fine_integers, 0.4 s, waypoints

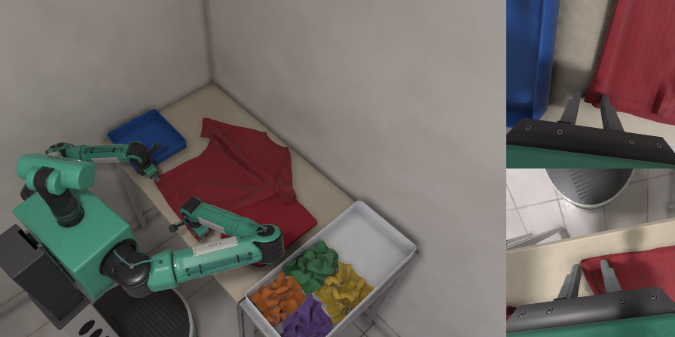R 394 -140 27, 0 0 -100, 18 98 0, 35. L 484 225 29, 20 -4 -98, -18 -98 0, 34. Base. Camera -99 -843 1543, 47 39 -79, 64 -77 0
39429,-14022,2669,2873,31260,-27,3462,48436,22463,2885,30923,-2732,3253,3374,0,0,0

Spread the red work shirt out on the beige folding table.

39461,-14034,2722,2900,31274,-12,3462,48403,22476,1968,30925,-2732,3252,3374,-12,6,2
